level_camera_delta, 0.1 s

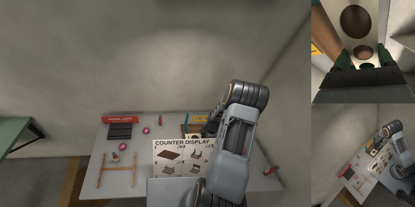R 316 776 423, 0 100 -1, 4 -1 -100, 71. Base. Camera 1620, 0 73 68, 100 0 0

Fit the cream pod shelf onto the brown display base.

R500500500500500500514 B500500500
